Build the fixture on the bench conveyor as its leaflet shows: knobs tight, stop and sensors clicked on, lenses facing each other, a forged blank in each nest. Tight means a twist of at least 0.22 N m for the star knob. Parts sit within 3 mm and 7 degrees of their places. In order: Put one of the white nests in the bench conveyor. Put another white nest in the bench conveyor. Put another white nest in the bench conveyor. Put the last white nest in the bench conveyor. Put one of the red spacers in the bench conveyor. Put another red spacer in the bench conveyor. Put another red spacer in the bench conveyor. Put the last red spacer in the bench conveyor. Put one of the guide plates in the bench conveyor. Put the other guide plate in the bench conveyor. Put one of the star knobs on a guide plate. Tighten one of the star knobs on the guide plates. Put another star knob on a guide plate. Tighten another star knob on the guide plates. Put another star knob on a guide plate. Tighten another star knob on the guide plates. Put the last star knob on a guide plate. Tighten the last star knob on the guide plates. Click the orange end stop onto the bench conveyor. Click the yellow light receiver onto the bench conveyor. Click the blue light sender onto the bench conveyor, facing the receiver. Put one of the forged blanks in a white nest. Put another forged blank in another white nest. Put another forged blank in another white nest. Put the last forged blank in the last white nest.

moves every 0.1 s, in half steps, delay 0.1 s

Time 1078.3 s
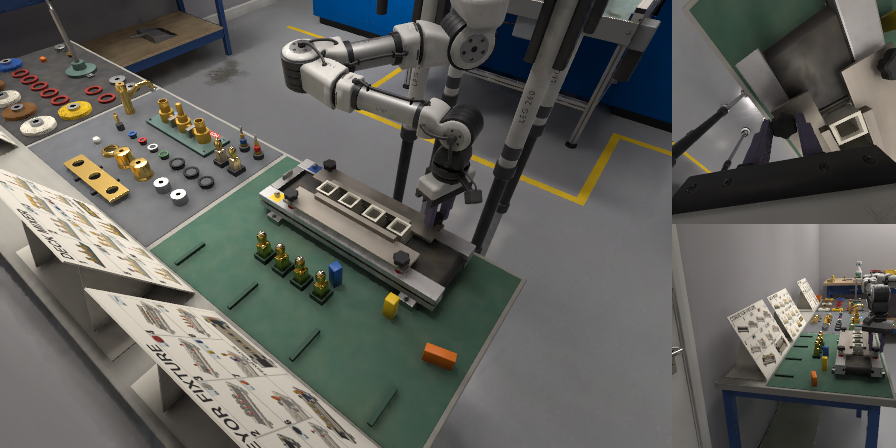C547 R557656399500600500411500455032e485595455

R499500498500608500500e501518502
R499502498500608500500e502520503
R499502498500610500500e502520503
R499502498500610500500e502520503
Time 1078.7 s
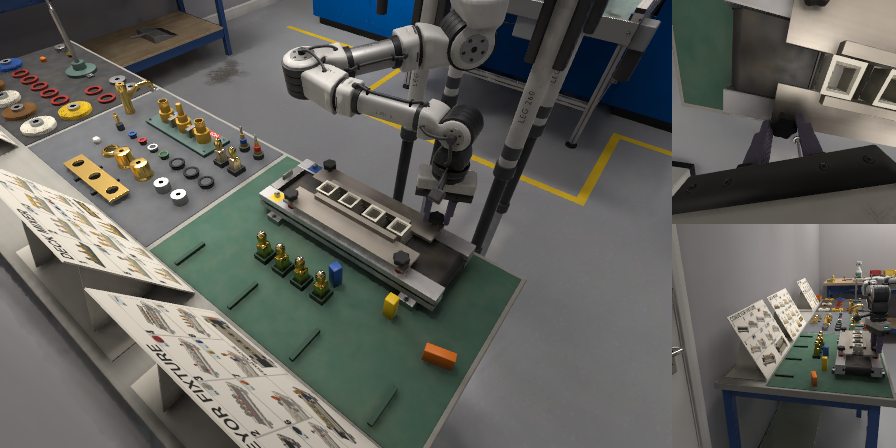C547 R557656399500600500406500533032e486600455

R499500498500610500500e503522500
R499500498500610500500e504522502
R499500498500608500500e504524502
R499500498500608500500e504524502
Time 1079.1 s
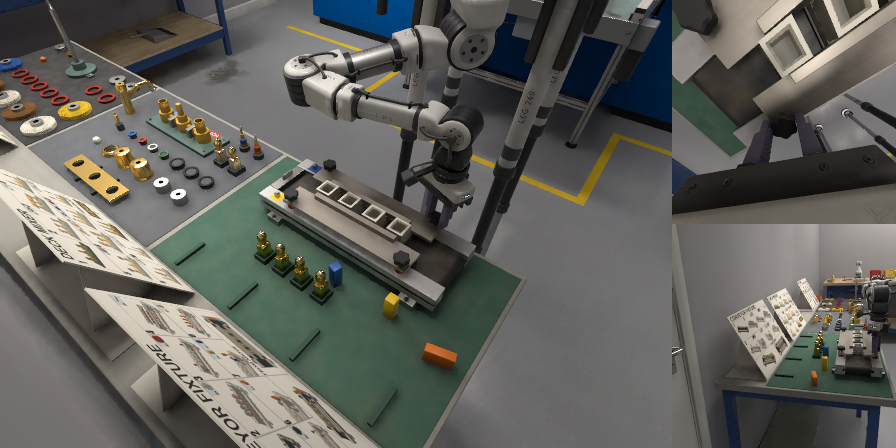C547 R557656399500600500459500591032e486604455

R499500498500602500500e504522502
R499500498500566500500
hold
hold
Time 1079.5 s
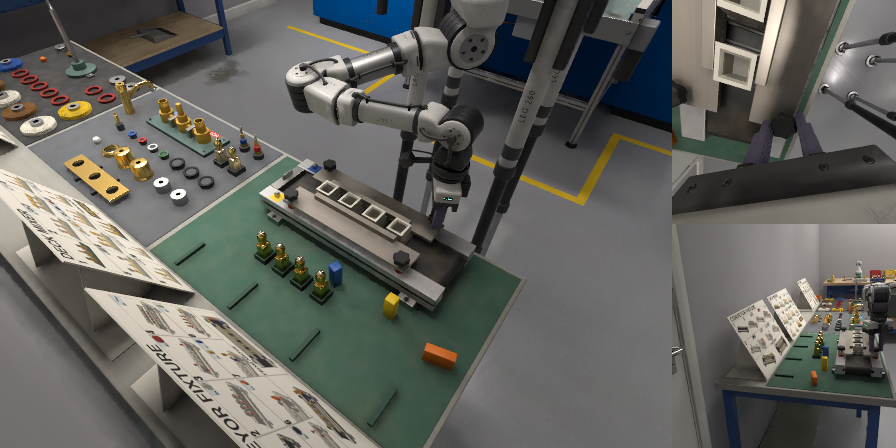C547 R557656399500600500516500599032e487608456

hold
R499500498500500500514
hold
hold
hold
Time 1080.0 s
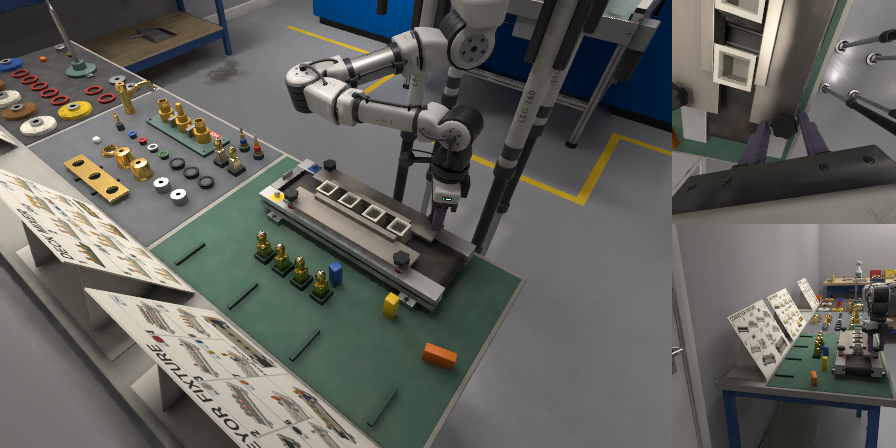C547 R557656399500600500517500599046e487608456

R500500500500474500500
R500500500500432500500
R500500500500402500500e494476499
R500500500500392500500e494472499
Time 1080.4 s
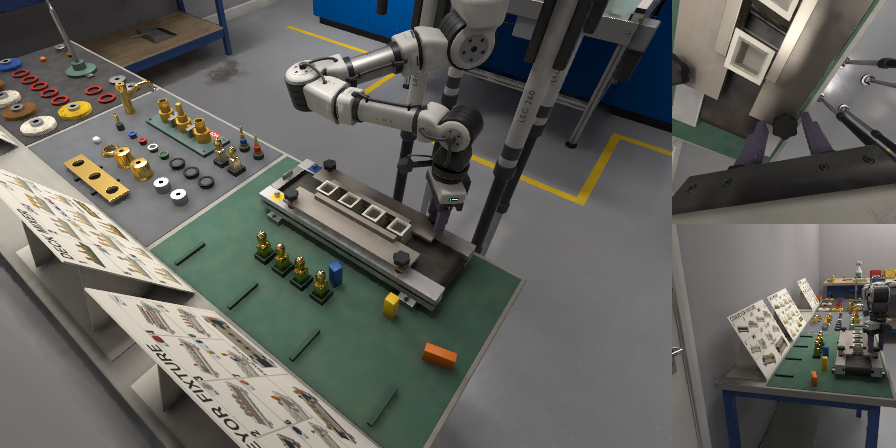C547 R557656399500600500484500599046e487607456

R500500500500392500500e496476498
R500500500500392500500e496478498
R500500500500392500500e496480498
R500500500500390500500e498480497
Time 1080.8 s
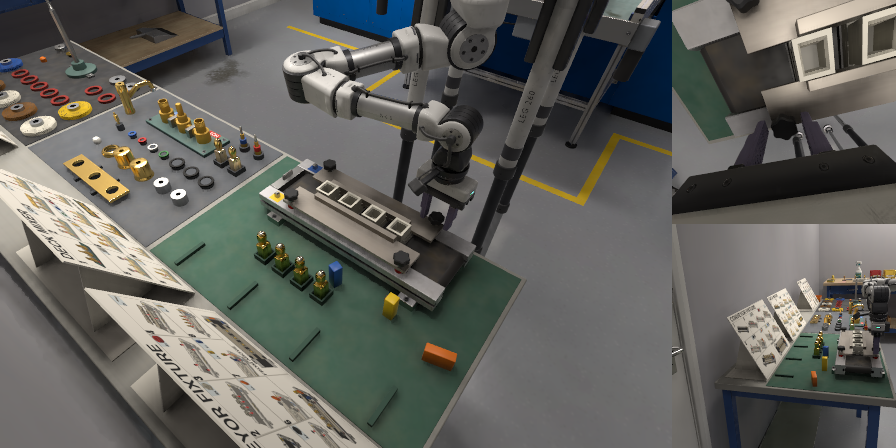C547 R557656399500600500418500557046e486602455

R500500500500390500500e499480498
R500500500500392500500e499480498
R498500501500392500500e500480497
R500500503500390500500e500484500
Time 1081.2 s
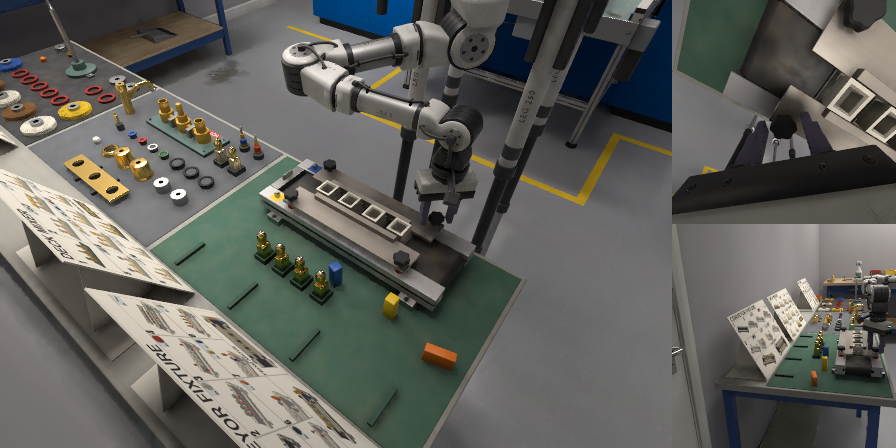C547 R557656399500600500402500481046e485597455

R501500502500390500500e499482498
R501500502500392500500e500482497
R502500499500392500500e501486494
R499498498500392500500e499482498
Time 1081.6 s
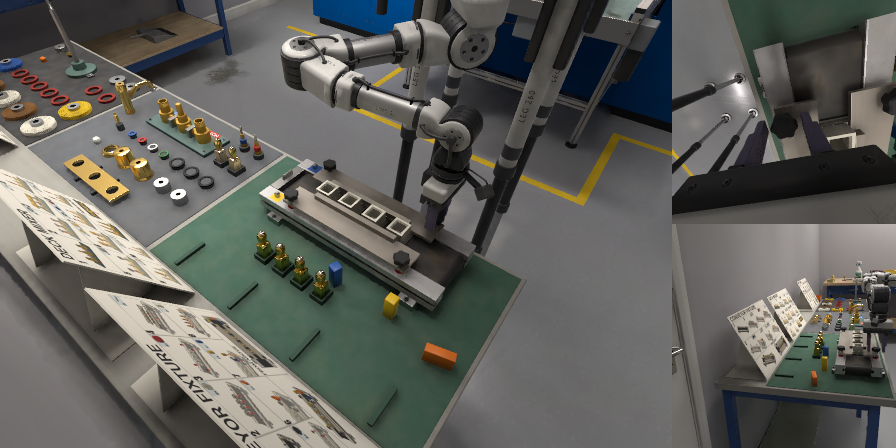C547 R557656399500600500446500416046e485594455

R500500500500392500500e500486497
R500500500500392500500e500484497
R500502500500390500500e500486497
R500500500500390500500e499486498
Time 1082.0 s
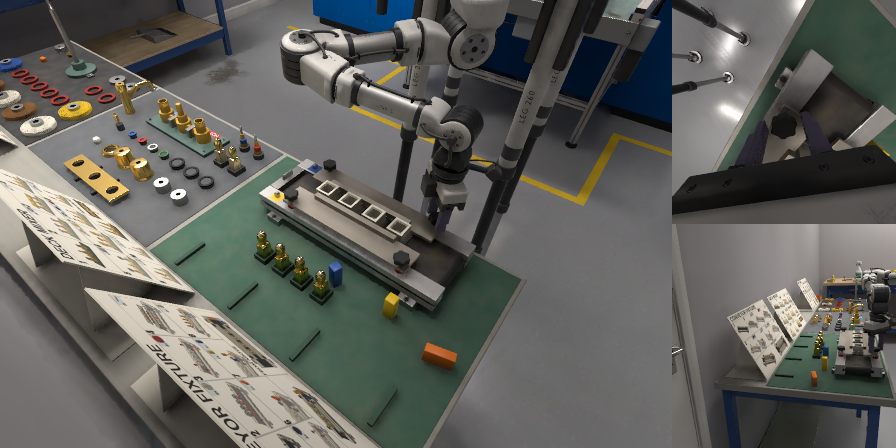C547 R557656399500600500523500403046e485591454

R500500500500392500500e499486498
R500500500500392500500e499486498
R500500500500390500500
R500500500500390500500
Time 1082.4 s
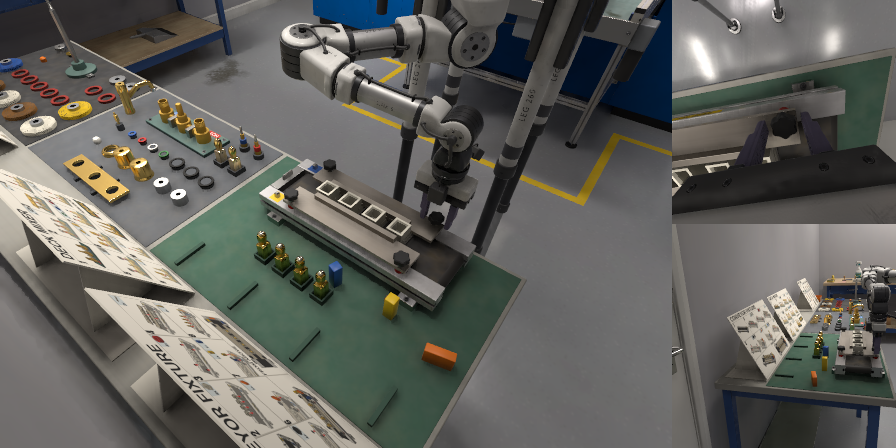C547 R557656399500600500586500449046e485587454

R499500498500392500500
R499500498500392500500
R500500500500416500500
R500500500499458498500
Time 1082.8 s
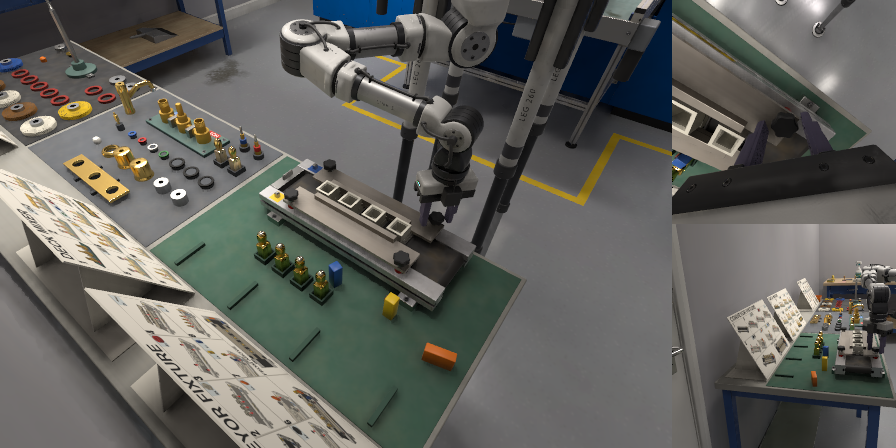C547 R556656399500600500597500525046e485586453

hold
R500500500
R500500500500500500460
R500500500501500502460
R500500500501500502460
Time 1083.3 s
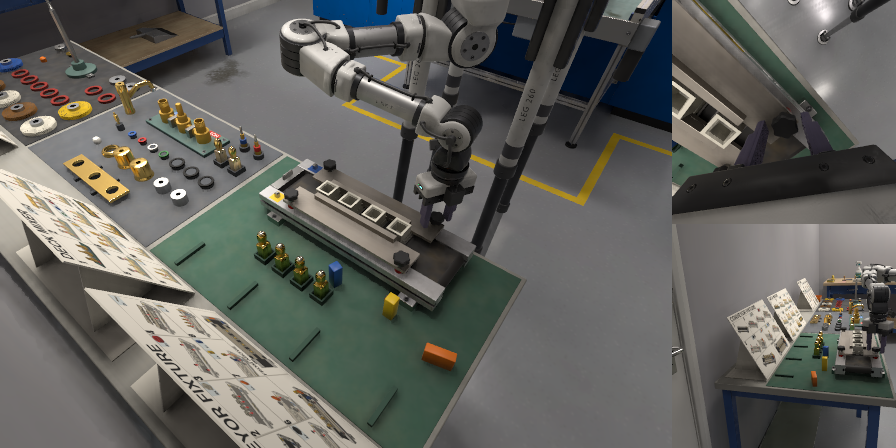C547 R556656399500600500593500536046e485585454

hold
R499500498500500500467
hold
R499500498500526500500e500494503
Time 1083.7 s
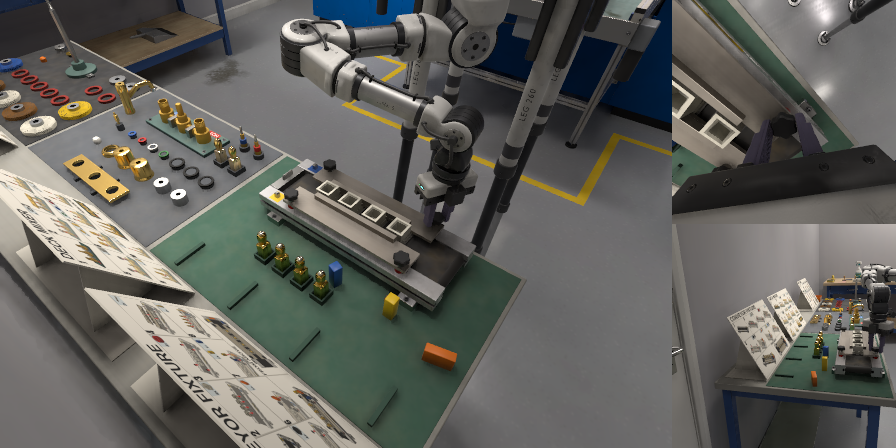C547 R557656399500600500593500536032e485585453

R497500500500568500500
R497500500500598500500
R497500500500608500500
R500500500500610500500
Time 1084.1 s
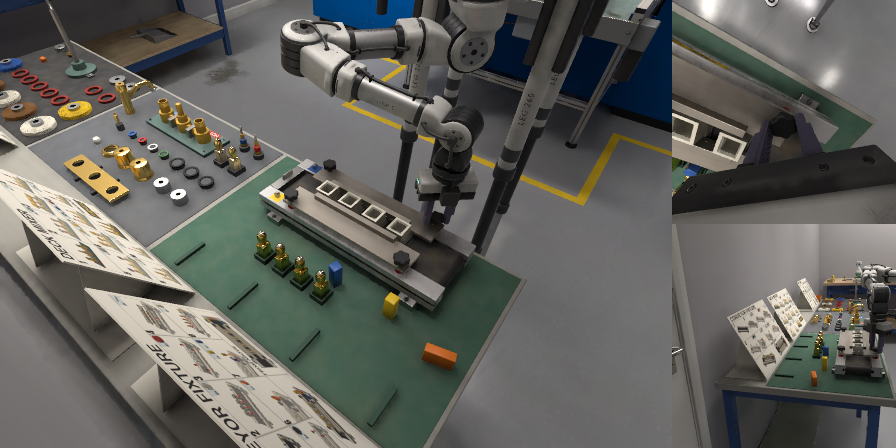C547 R557657399500600500600500495032e485586453

R500500500500610500500e498510501
R500500500500610500500e498508501
R500500500500610500500e498510504
R500500500500608500500
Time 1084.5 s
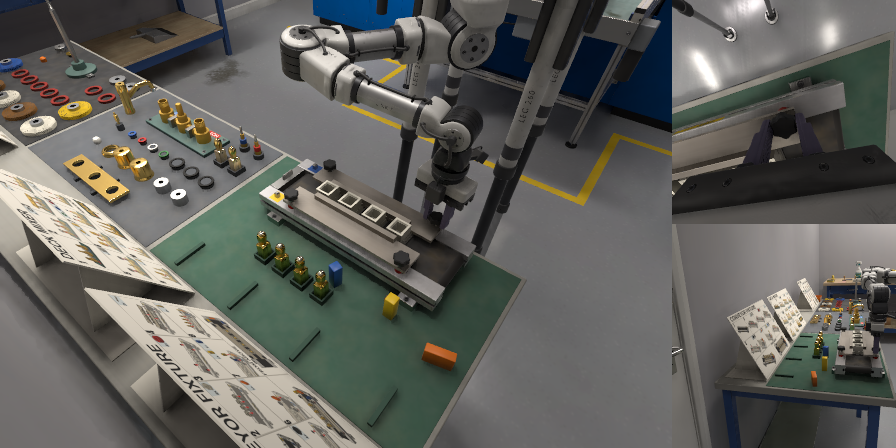C547 R557657399500600500565500424032e485588454

R500500500500608500500
R500500500500610500500
R500500500500610500500e501512502
R499500498500608500500e501510502
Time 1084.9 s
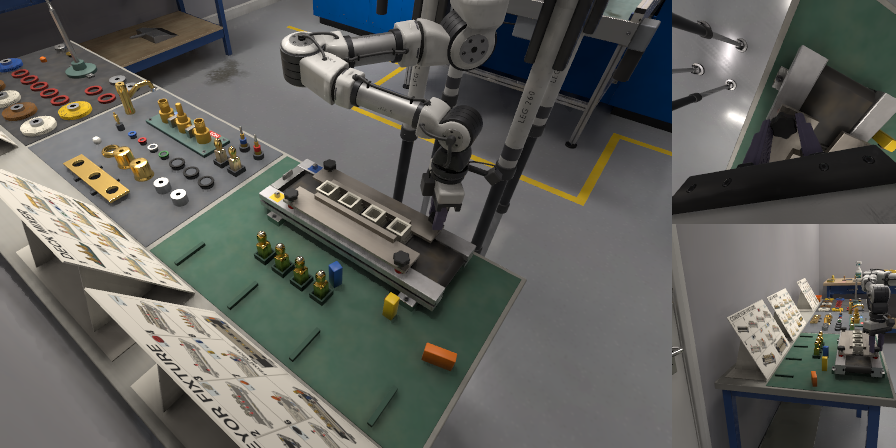C547 R557657400500600500490500400032e485592455

R500500497500608500500e500514500
R500500497500610500500e502518499
R500500497500610500500e503518498
R500500497500610500500e501516502
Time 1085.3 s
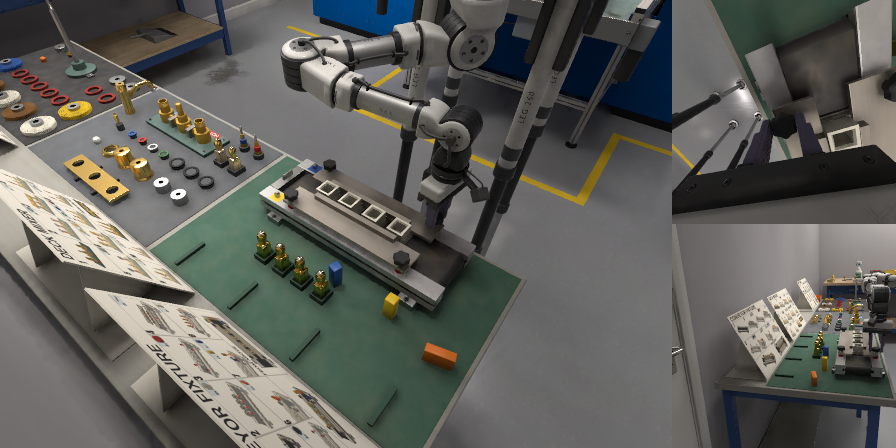C547 R557657400500600500422500438032e485595455

R500500497500610500500e501518502
R498500497500608500500e503518500
R498500497500608500500e503520500
R498500497500610500500e503520500
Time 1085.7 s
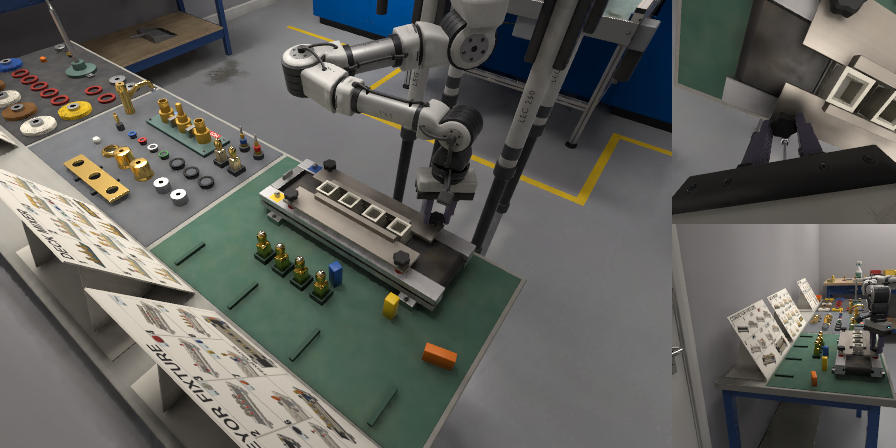C547 R557657399500600500401500513032e486599455

R498500497500610500500e504520502
R498500497500610500500e504522502
R498502497500610500500e504522502
R498502497500610500500e504524502
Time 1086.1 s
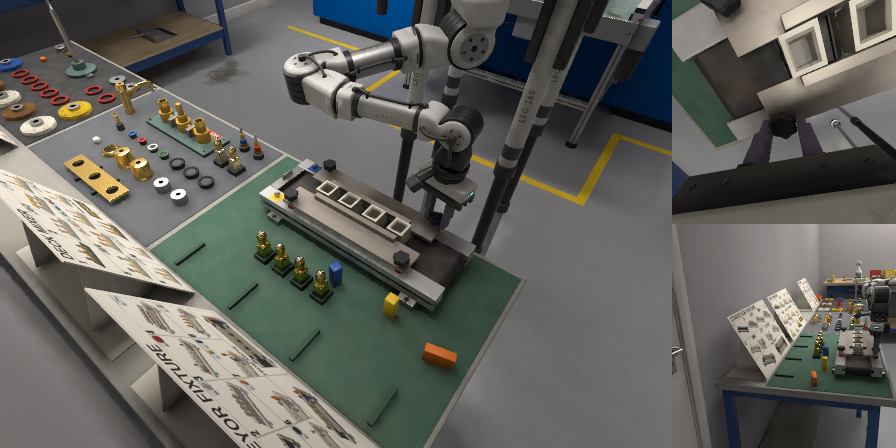C547 R557657399500600500441500581032e486604456

R496502498500608500500e505526504
R497500500500584500500e504520502
R497500500500542500500
R497500500500512500500
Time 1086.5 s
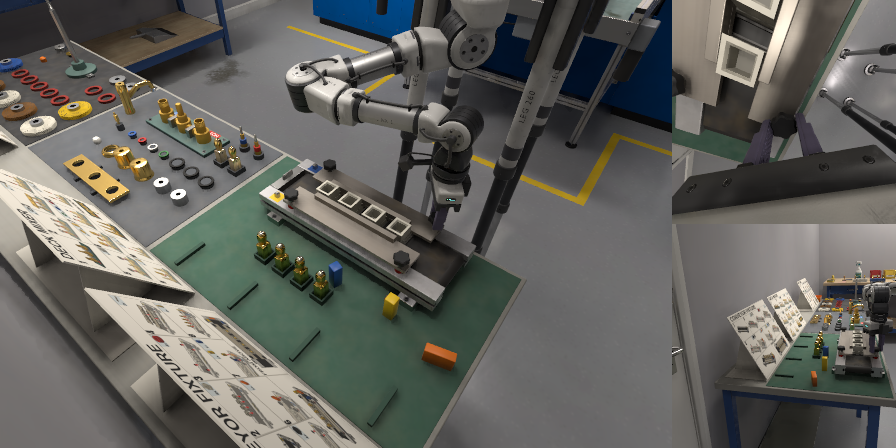C547 R557657399500600500511500599032e487608456

hold
hold
R497500500500500500514
hold
hold
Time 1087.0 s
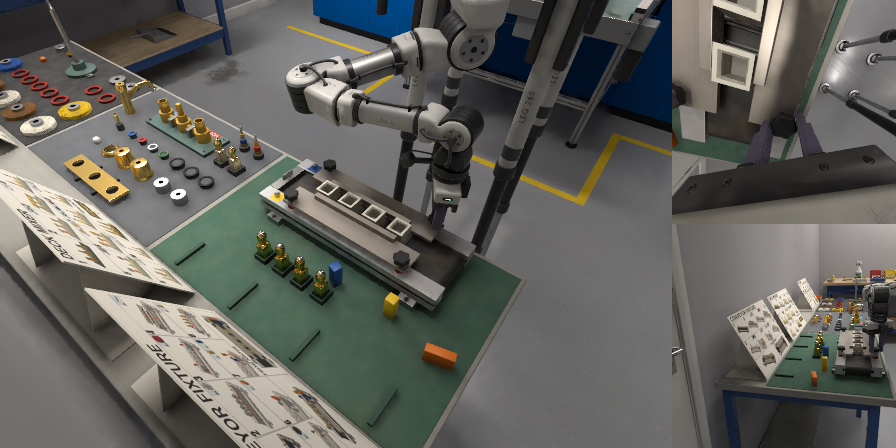C547 R557657399500600500516500599032e487609456

hold
R500500500500476500500
R500500500500432500500
R500500500500402500500e496476498
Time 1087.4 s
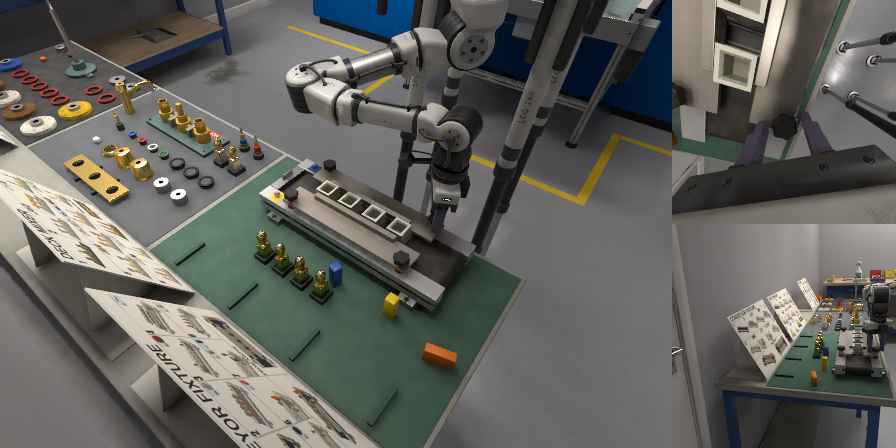C547 R556657399500600500510500599046e487608456

R500500500500392500500e496472498
R500500500500390500500e496474498
R500500500500390500500e496476498
R500500500500392500500e498478497
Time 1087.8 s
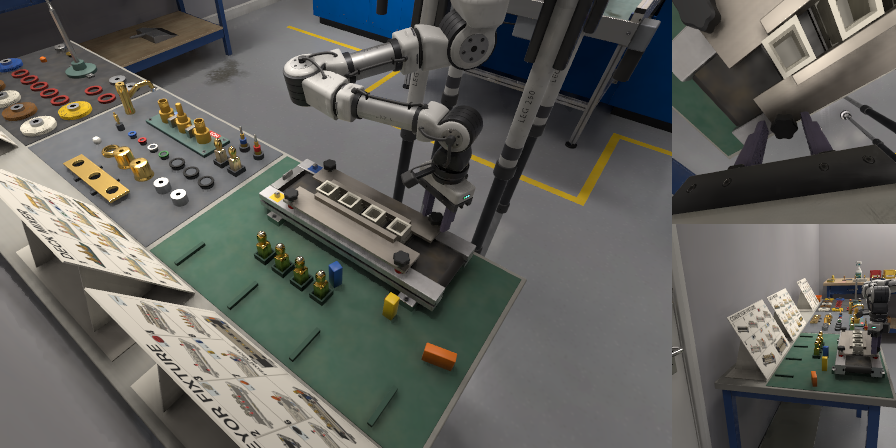C547 R557657399500600500439500579046e486603456

R500500500500392500500e499480496
R500500500500392500500e499480498
R500498500500392500500e499480498
R498498501500390500500e499480498
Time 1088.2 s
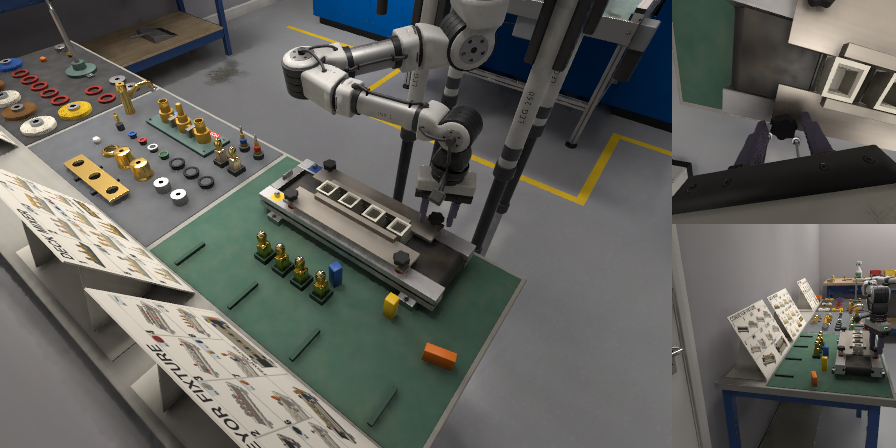C547 R557657399500600500400500501046e485598455

R501502502500390500500e499482496
R500500500500392500500e500482497
R500500500500392500500e500482497
R500500500500392500500
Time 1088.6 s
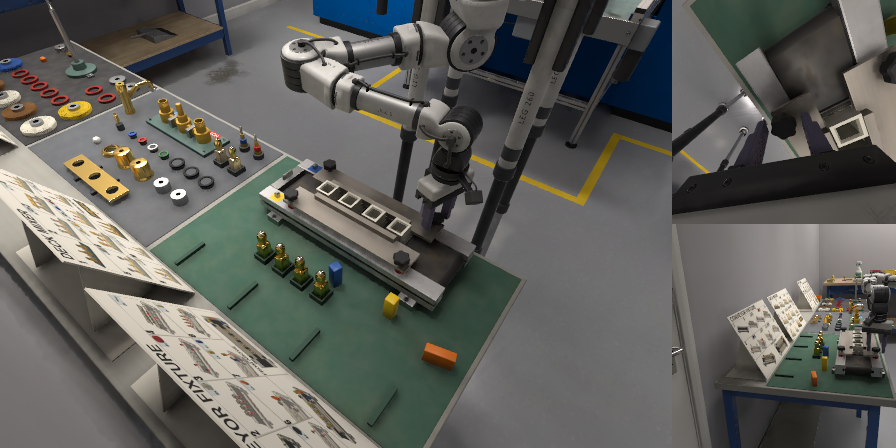C547 R557657399500600500423500436046e485595455

R500502500500390500500
R499498498500390500500
R500500500500392500500e499482498
R500500500500392500500e499478496
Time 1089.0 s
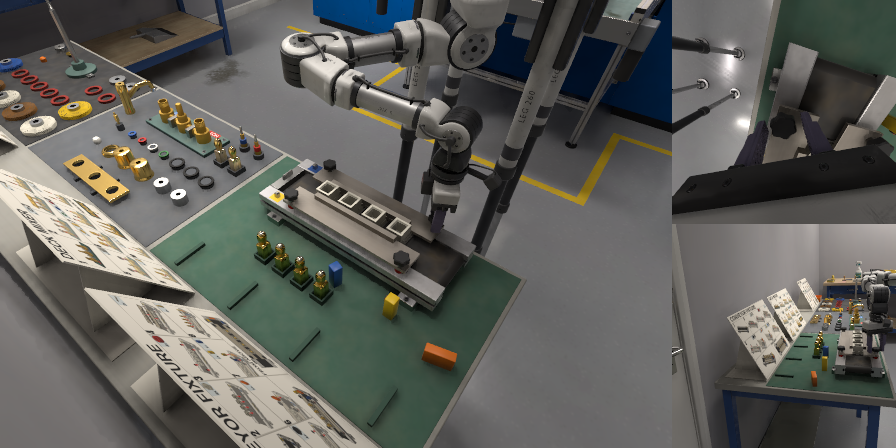C547 R557657399500600500494500400046e485592454

R500500500500390500500e499482496
R503498500500390500500e499486498
R503498500500392500500e500486497
R500500500500392500500e499488498
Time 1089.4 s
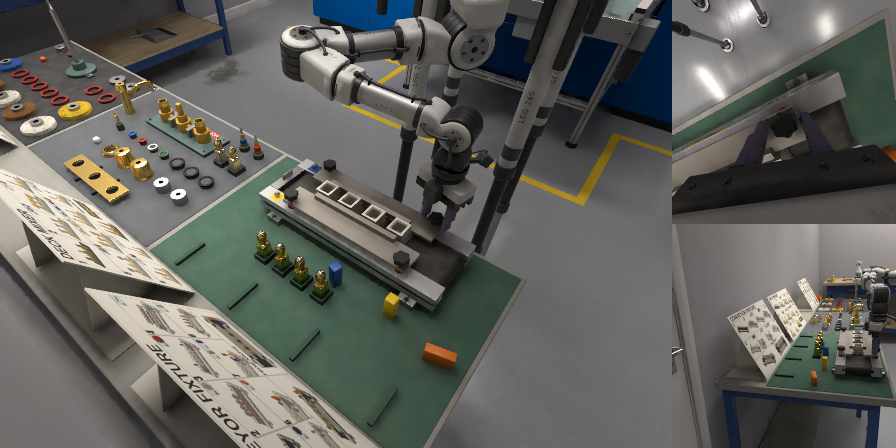C547 R557657399500600500568500426046e485588454

R499500498500392500500e498488501
R498500501499392498500e500486503
R501502502500390500500
R500500500500414500500
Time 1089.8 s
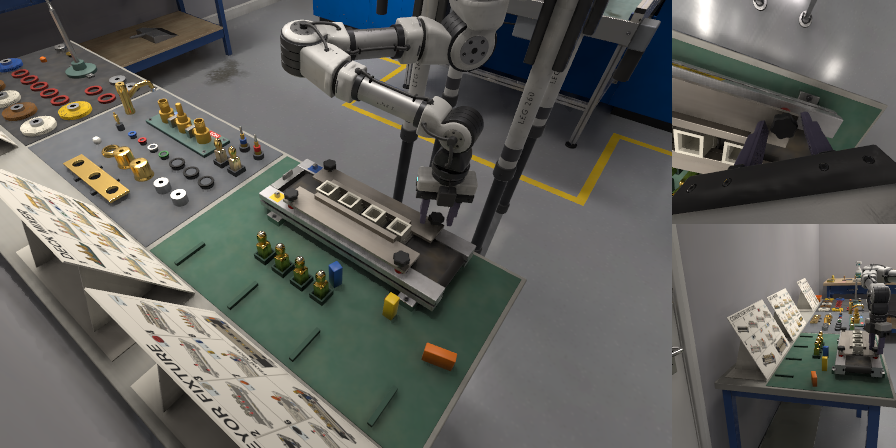C547 R557657400500600500600500497046e485586453

R500502500500458500500
hold
hold
R500500500500500500460
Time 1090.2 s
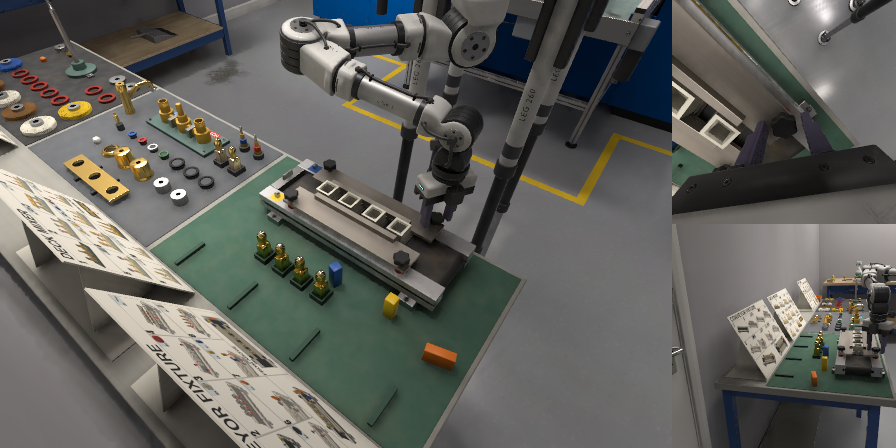C547 R557657399500600500593500536046e485584453

R500500500500500500460
R500500500500500500460
R500500500500502500462
hold
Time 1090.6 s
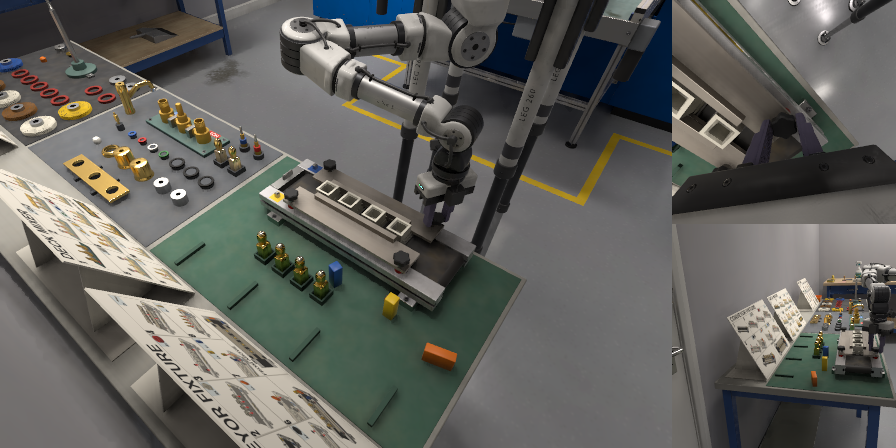C547 R557657399500600500593500536032e485584453

R498500501500500500500
R498500501500524500500
R498500501500566500500e501504502
R497500500500598500500e501508502
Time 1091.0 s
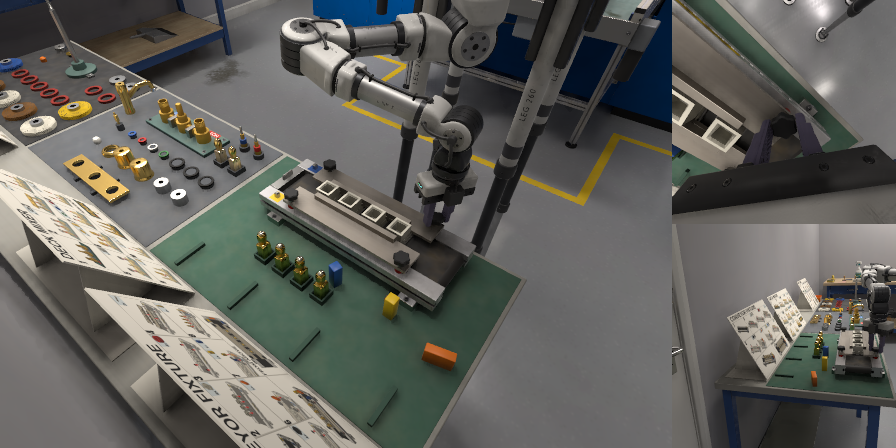C547 R557657399500600500597500523032e485585453

R497500500500608500500e500512503
R497500500500610500500e498514501
R499502498500610500500e497512500
R499502498500610500500e498512501
